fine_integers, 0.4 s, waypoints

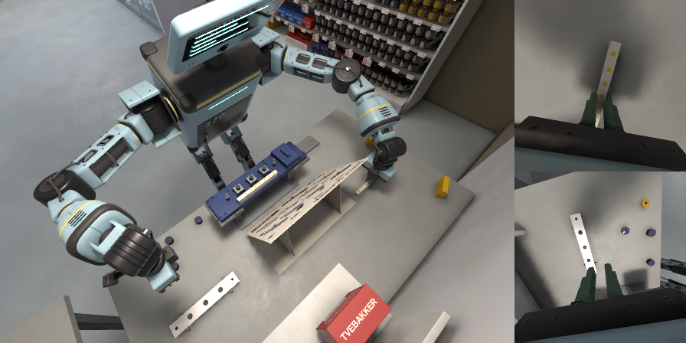R 505 -459 242, 0 0 -100, -100 0 0, 18. L 648 313 29, 0 1 -100, 100 -2 0, 13. Base. Camera 773 -331 887, -46 32 -83, 64 76 -7
50494,-45867,24233,22155,-22245,-37,1773,64821,31294,2910,-22385,-22019,-110,1273,0,0,0

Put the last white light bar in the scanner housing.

50483,-45853,24262,22156,-22248,-32,1773,61096,31486,10160,-26285,-17841,-971,0,8,9,-1
